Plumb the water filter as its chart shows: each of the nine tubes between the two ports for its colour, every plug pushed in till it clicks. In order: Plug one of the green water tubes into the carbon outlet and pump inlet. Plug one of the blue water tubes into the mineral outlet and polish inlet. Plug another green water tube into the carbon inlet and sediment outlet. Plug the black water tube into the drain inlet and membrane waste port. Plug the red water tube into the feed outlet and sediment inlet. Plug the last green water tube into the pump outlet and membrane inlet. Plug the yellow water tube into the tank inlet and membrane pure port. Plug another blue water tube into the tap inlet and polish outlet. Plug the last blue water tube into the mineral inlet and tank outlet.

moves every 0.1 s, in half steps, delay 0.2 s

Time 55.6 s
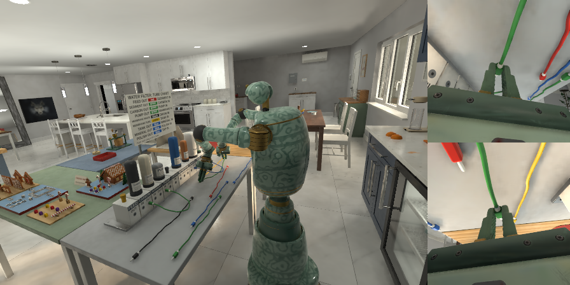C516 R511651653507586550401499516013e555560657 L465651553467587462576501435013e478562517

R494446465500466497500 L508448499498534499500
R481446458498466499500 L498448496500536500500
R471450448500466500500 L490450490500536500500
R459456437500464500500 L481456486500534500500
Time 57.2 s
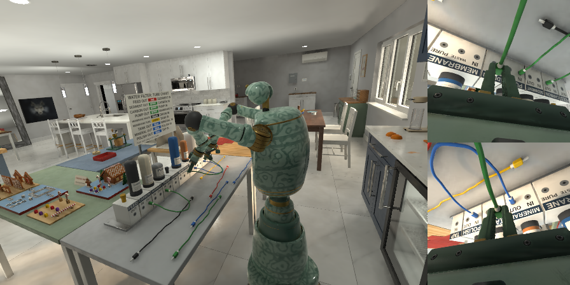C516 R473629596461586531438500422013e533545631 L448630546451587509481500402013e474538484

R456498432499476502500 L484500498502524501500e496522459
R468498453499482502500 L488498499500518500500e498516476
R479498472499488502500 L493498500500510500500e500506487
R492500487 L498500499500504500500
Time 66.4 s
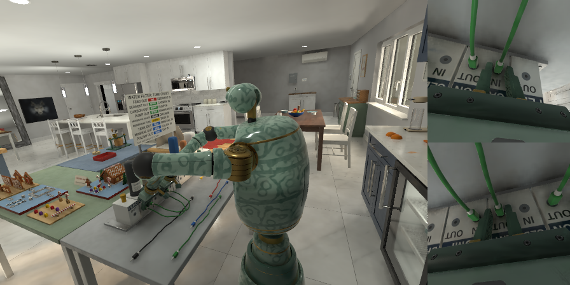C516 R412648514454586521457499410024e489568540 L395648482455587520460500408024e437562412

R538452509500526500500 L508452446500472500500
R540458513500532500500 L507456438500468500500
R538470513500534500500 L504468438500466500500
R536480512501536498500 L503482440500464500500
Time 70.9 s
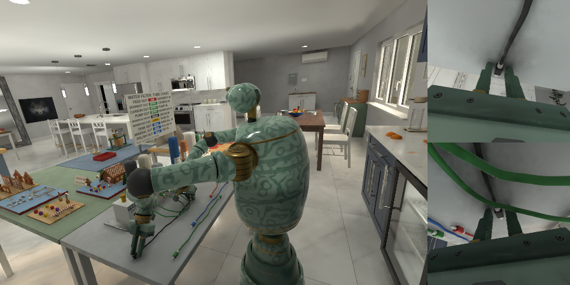C516 R452663519516587547405500532020e489576536 L406663416480587455591500459019e439568391

hold
hold
hold
R501488498502496501500 L504488501499506502500
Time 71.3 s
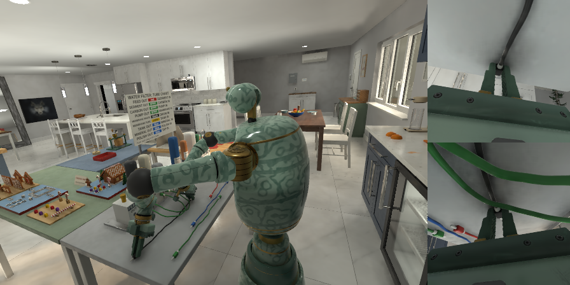C516 R453663519516587547405500531013e489576536 L406663416480587455591500459013e439568391

R502476497502490501500 L506476502499510502500
R505460494500484500500 L509460502500518500500
R504448491500478500500 L509446502500524500500
R506436489500472500500 L512436504500530500500
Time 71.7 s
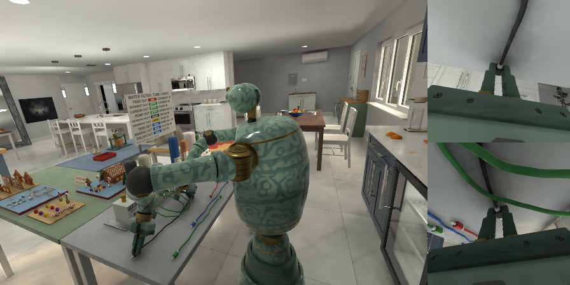C516 R453659519513587548404499526013e489573536 L406660416476587456589501454013e439566390

R508432489500466500500 L514432508498536499500e517466460
R508436496500466500500 L517436518498538499500e516474465
R504440505501466498500 L516440532500536500500
R501444518500466497500 L517446550500536500500
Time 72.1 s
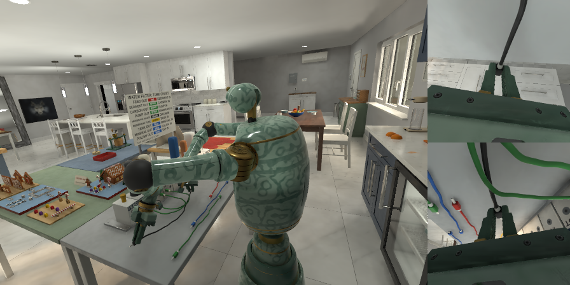C516 R454646517501587550400499504013e489561539 L409646418467587463575500434013e442558382

R498450529500466500500 L519452564498538499500
R498458533500464500500 L520460577498538499500
R498466536501464498500 L519468584500538500500
R495478536501466498500 L519476592500538500500
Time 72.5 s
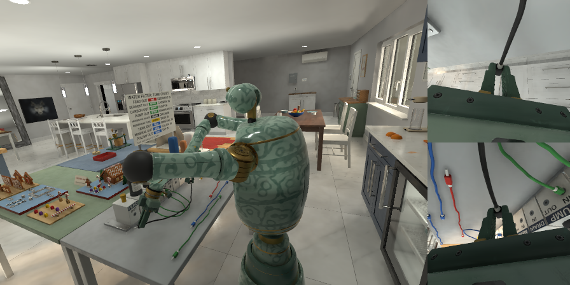C516 R454634521488587548403499477013e493549546 L412635430458587473553500415013e444551382

R492484537500466500500 L520482597501538498500
R491490536500466500500 L520490600501538498500
R488494533500466500500e526494542 L520494600502538501500
R486496529500466500500e524502541 L522496604502538501500
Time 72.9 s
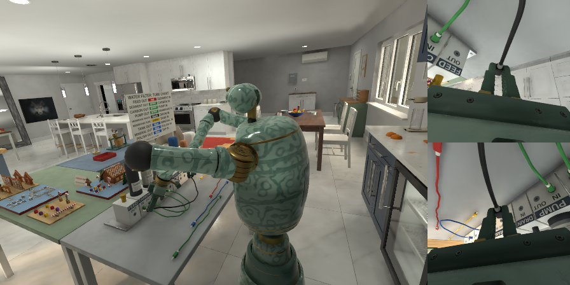C516 R453630529476587544412500452013e499543555 L416630450452587486527499404013e441547393

R484498525499466502500e527498540 L523500610501538498500
R484500525499466502500e525498534 L522500611501538498500
R483500522502466501500e525500534 L525500611502538501500
R481498518502466501500 L525498611502538501500
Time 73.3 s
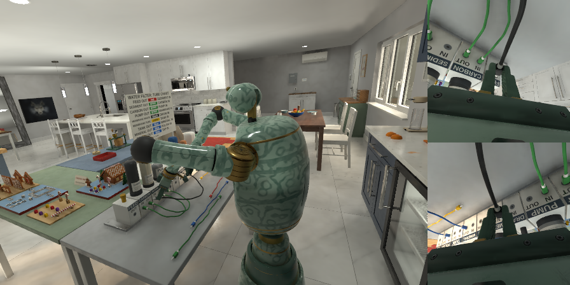C516 R450629535465587536427499431013e504542563 L420630474450587500499499400013e439547409

R481498518500466500500 L526500609501536498500
R481498516500470500500 L523498600501532498500
R486500512500476500500 L519498584502528501500
R491500506500482500500 L513498560502520501500
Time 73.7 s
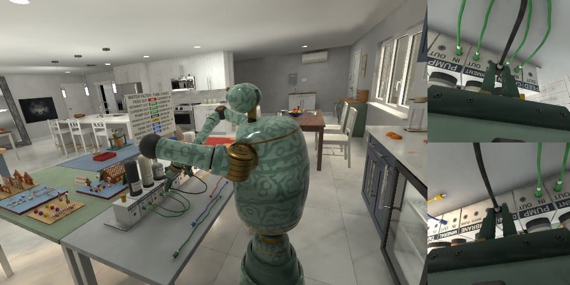C516 R446629539458586528445500417013e509543570 L425630495452587512474499403013e440549425

R495498504499488502500 L508500536503512500500
L505500516
R500498500500498500500 L502498504500502500500
hold
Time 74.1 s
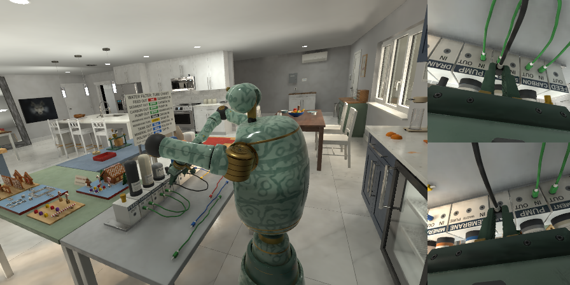C516 R444629541454586521458499409013e512543573 L428630510455587520459500409013e442551434

hold
hold
hold
hold
L501500498
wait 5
B500498500
B500490500
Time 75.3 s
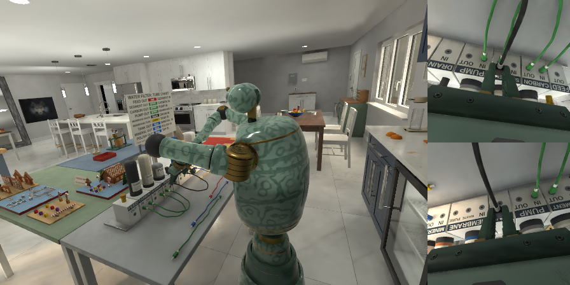C516 R443629541454586521458500409013e512543573 L428630510455587520459500409013e442551434

B500478500
R504500505 B500465500
B500457500
B500453500
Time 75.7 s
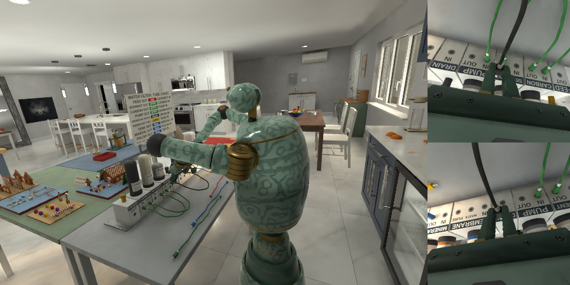C516 R445629545454586521458500409013e514543577 L429630513455587521459500409013e444551438

B500455500
B501461500
B501472500
B500486500
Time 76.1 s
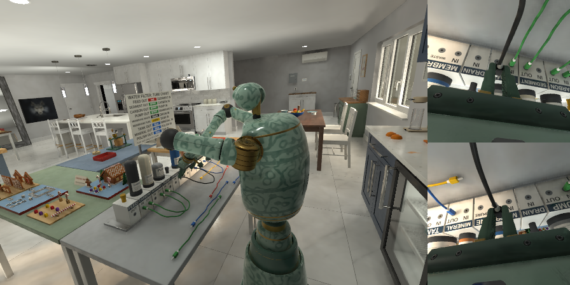C516 R454629563454586520458499409013e522543595 L438630532455587520459500409013e452551456

hold
hold
hold
hold
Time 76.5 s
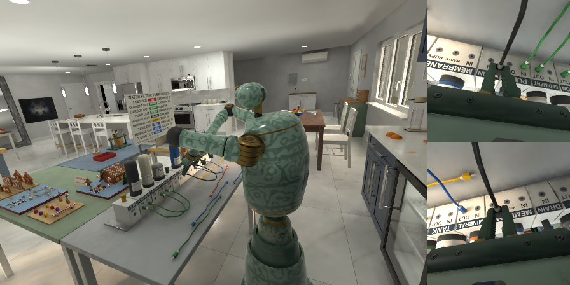C516 R456629570454586520458499409013e525543602 L441630538455587520459500409013e455551463

hold
hold
hold
hold
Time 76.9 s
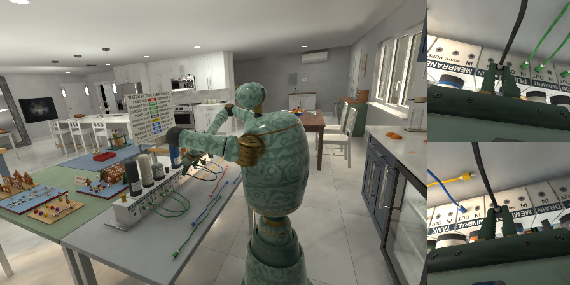C516 R456629570454586521458499409013e525543602 L441630538455587520459500409013e455551463

hold
hold
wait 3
R493512500495500504500 L495512506505500496500
R483528500488500506500 L489528514512500494500
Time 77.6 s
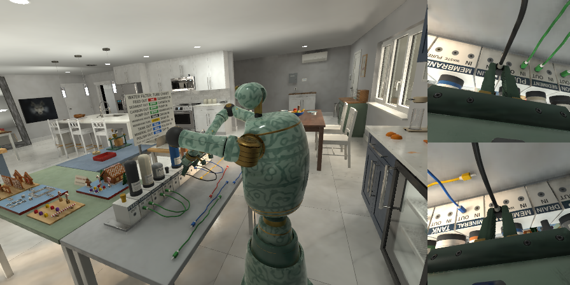C516 R456629570454586521458500409013e525543602 L441630538455587520459500409013e455551463

R470550500478500509500 L482546524522500491500
R461562498473500512500 L477560530528500489500
R459564502476500512500 L473564530527500488500
R461558506480498510500 L471556526522500491500
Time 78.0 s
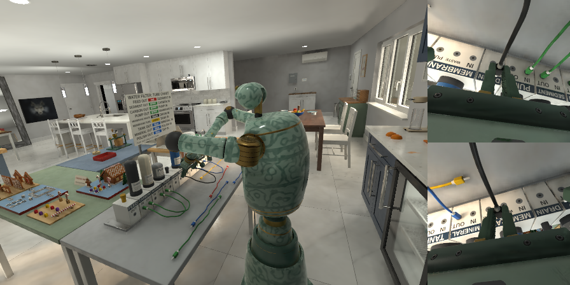C516 R453635570451586513458490410013e525550604 L438636541458587528459509409013e453558461

R471540506488498506500 L477540518514500495500
R482524507495500504500 L483524510
R493510502 L492510504
hold
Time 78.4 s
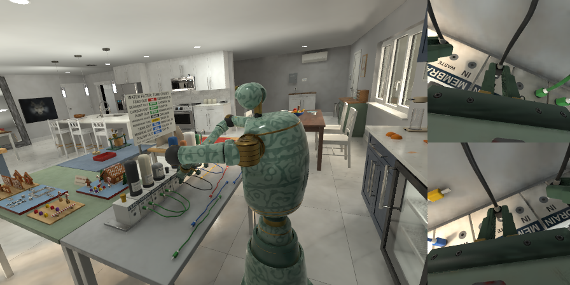C516 R444648571446584501460475412013e525564606 L433649547464584540460526412013e452571459

R500498500
hold
hold
hold
L500498500
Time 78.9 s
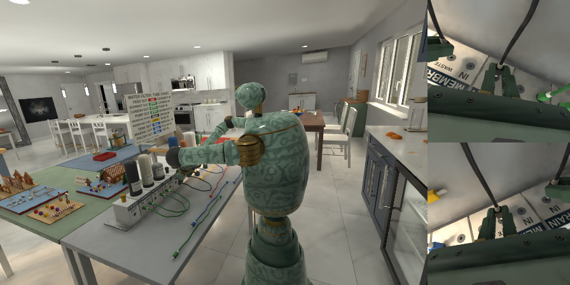C516 R443649571445584500460474412013e524566606 L432650548464584541460526412013e452573459

L500498503
hold
hold
hold
L501498498
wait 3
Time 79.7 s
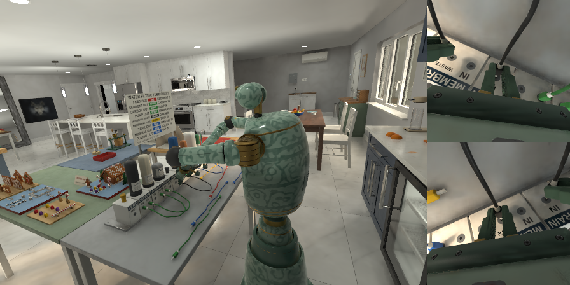C516 R443649571445584500460474412013e524565606 L431650548464584541460526412013e452573459

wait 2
R496498502 L497500500
R490498503 L493500502
R489500504 L490500503
R491500506 L490498503
R492498504 L490498503
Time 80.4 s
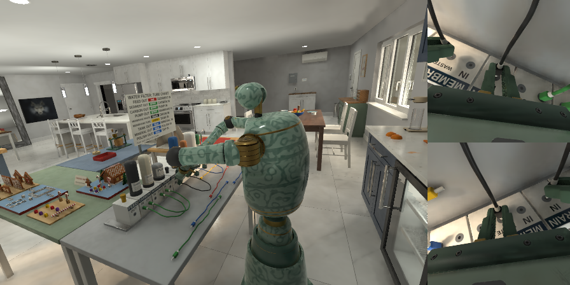C516 R442649571445584500460474412013e524566605 L430650548464584541460526412013e452573460

R489498504 L491498506
R486498505 L489498504
R486498505 L486498505502500501500
R486498505500500503500 L485498506
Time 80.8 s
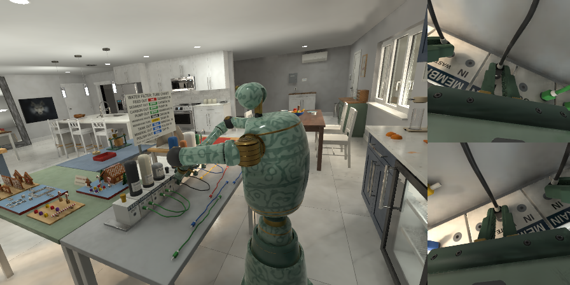C516 R440649572446584500460474412013e523566605 L429650549465584541460526412013e453573460

R482498507 L485498506
R478498509 L482498507
R478498509 L480498510
R497502500500500500500 L499502502500500500500
